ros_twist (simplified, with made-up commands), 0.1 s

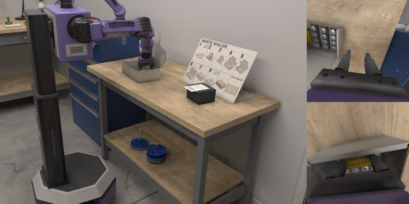R 512 -8 28, 0 1 -100, -100 -3 0, 69. L 465 272 191, 9 1 -100, -3 100 0, 43. Base. Camera -316 -1701 670, 42 81 -40, 89 -45 2

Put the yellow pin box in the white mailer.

right_twist: {linear: {x: -0.001, y: -0.012, z: -0.003}, angular: {x: 0.00, y: 0.00, z: 0.00}}
right_gripper: {position: 0.059}
left_twist: {linear: {x: 0.000, y: 0.000, z: 0.000}, angular: {x: 0.00, y: 0.00, z: 0.00}}
left_gripper: {position: 0.043}
cmd_vel: {linear: {x: 0.000, y: 0.000}, angular: {z: 0.00}}
